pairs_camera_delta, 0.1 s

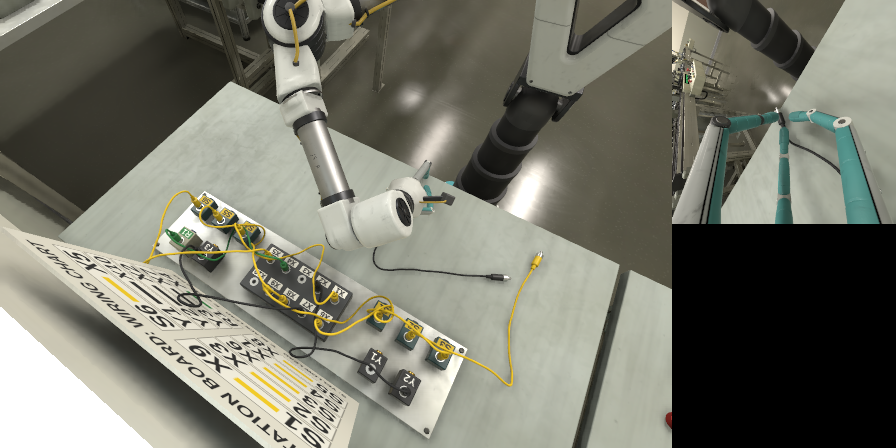R 202 -97 770, 43 -31 85, -32 83 46, 18, tips 0 -15 199, 13 8 199, -13 8 199. Base. Camera 688, -2 -46 -89

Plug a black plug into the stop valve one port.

position x=-1 y=-5 z=+9 rotation rx=+0.3 ry=+0.1 rz=-0.2 grip=+1 thumb thumb_x=+0 thumb_y=+0 thumb_z=+0 index index_x=+0 index_y=+0 index_z=+0 middle middle_x=+0 middle_y=+0 middle_z=+0 | base forward=+0 left=+0 turn_left=+0.0
